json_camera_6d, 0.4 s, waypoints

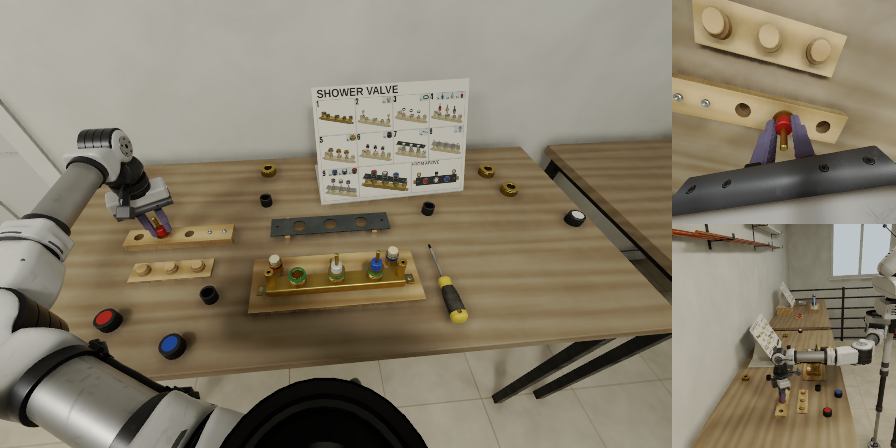R -421 11 697, 0 68 73, -85 38 -36, 21. Base. Head -6 47. Camera 563, 0 -68 -73
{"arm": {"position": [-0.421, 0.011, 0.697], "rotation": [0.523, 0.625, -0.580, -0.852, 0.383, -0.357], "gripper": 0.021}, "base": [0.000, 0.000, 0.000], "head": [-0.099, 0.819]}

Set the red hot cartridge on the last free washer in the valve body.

{"arm": {"position": [-0.422, -0.028, 0.655], "rotation": [0.524, 0.625, -0.579, -0.852, 0.382, -0.358], "gripper": 0.011}, "base": [0.000, 0.000, 0.000], "head": [-0.100, 0.819]}
